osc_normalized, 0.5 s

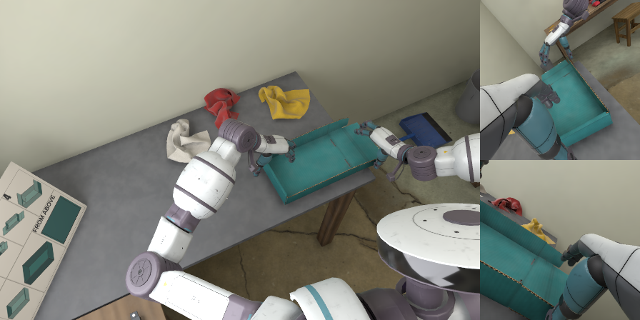R 662 -274 807, 38 6 -93, 92 13 38, 119, tips 21 -14 152, 30 130 153, 6 130 155. L 665 91 873, 0 0 -100, -17 99 0, 111, tips 22 7 153, 30 -124 155, 6 -123 154. Base. Camera 47 354 2007, 51 -12 -85, -29 -96 -4

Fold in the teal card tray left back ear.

[0.000, -0.001, -0.005, 0.000, 0.000, 0.000, -1.00, 0.000, 0.000, 0.000, 0.000, 0.000, 0.000, 0.000, 0.000, 0.000, 0.089, -0.505, -0.218, 0.010, 0.005, -0.029, -0.86, 0.000, 0.000, 0.000, 0.000, 0.000, 0.000, 0.000, 0.000, 0.000, 0.000, 0.000, 0.000]
